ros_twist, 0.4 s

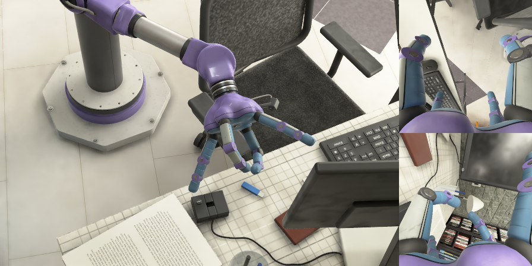R 831 -480 937, 74 -63 -24, -25 -58 78, 31, tips 0 -29 163, 145 0 158, 0 22 162, -145 0 158. L 694 497 892, 0 0 -100, 0 -100 0, 195, tips 0 110 179, 110 0 179, 0 -110 179, -110 0 179. Camera 982 -1058 2017, -23 47 -85, 85 52 6

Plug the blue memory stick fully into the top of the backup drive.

right_twist: {linear: {x: 0.008, y: 0.077, z: -0.089}, angular: {x: 0.91, y: 0.61, z: -0.51}}
right_gripper: {position: 0.029}
right_thumb: {thumb_x: 0.000, thumb_y: 0.008, thumb_z: 0.001}
right_index: {index_x: 0.000, index_y: 0.000, index_z: 0.000}
right_middle: {middle_x: 0.000, middle_y: 0.003, middle_z: 0.000}
right_ring: {ring_x: 0.000, ring_y: 0.000, ring_z: 0.000}
left_twist: {linear: {x: 0.000, y: 0.000, z: 0.000}, angular: {x: 0.00, y: 0.00, z: 0.00}}
left_gripper: {position: 0.195}
left_thumb: {thumb_x: 0.000, thumb_y: 0.000, thumb_z: 0.000}
left_index: {index_x: 0.000, index_y: 0.000, index_z: 0.000}
left_middle: {middle_x: 0.000, middle_y: 0.000, middle_z: 0.000}
left_ring: {ring_x: 0.000, ring_y: 0.000, ring_z: 0.000}
